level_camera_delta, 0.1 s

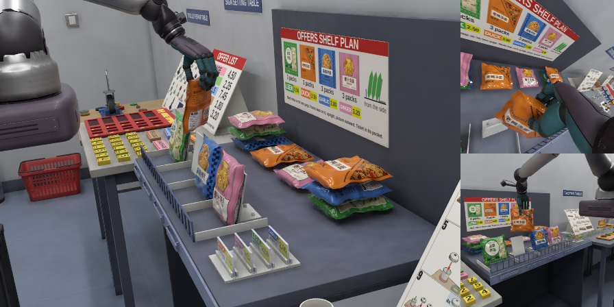R -100 264 1487, -2 100 0, 93 2 -38, 29, tips 15 24 124, 21 68 125, 4 68 125, -12 69 121, -28 69 109. Base. Camera 527, -3 30 95, 100 8 0

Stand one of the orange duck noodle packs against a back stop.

R477508516499464494485t501532489i499482495m500491497r500495499l500498500
